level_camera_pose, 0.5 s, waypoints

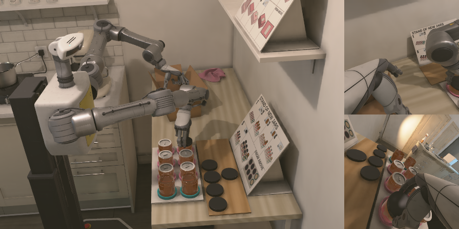R 9 1020 1499, 0 100 -1, -34 -1 -94, 66, tips 12 11 134, 26 92 135, 7 93 135, -11 47 60. L -28 873 1749, 4 94 -34, -99 0 -12, 102, tips 9 7 134, 26 -110 136, 7 -112 135, -11 -44 71. Base. Camera 1101, -3 50 86, 100 5 0
R502755625500600499466499406066t500500500i500500500m500500500r500500500 L493718687504594466401500488102t500500500i500500500m500500500r500500500 B500500500

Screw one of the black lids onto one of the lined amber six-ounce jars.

R501738618501600506507506400051t503538492i498480498m500479496r500499500 L489716658506589454401500488093t501496500i500501500m500506500
